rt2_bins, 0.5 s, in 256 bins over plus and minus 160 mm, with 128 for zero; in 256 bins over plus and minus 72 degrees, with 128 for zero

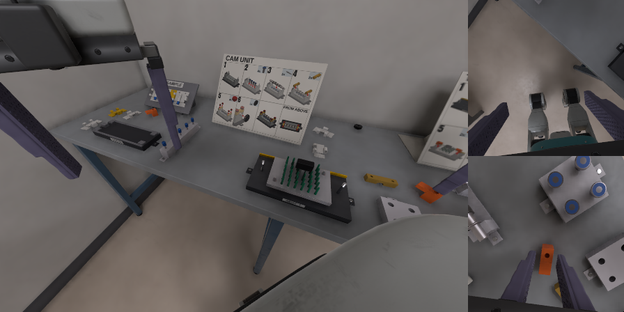R 124 -654 63, 0 1 -100, 0 100 1, 36. L 371 30 249, 0 0 -100, 0 -100 0, 128. Base. Head -26 43. Camera 144 -36 403, 66 -32 -68, -44 -90 0

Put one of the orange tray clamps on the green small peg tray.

0 127 130 110 128 128 129 184 128 128 128 128 128 128 0 128 128 128 128 128
